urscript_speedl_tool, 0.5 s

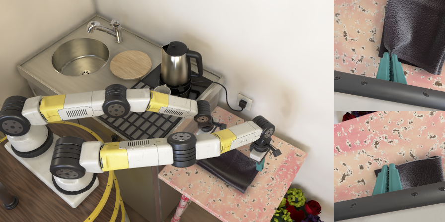R 397 1298 740, 15 98 -11, -62 0 -78, 3. L 197 1299 883, 25 96 10, -59 23 -77, 4. Camera 2089, -1 77 64, 100 1 0

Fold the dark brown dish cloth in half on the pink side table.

speedl(in_tool([0.001, -0.001, 0.001, 0.00, 0.00, 0.00]), a=5) # right
rq_move(254) # right
speedl(in_tool([0.000, 0.000, 0.001, 0.02, 0.00, -0.01]), a=5) # left
rq_move(255) # left
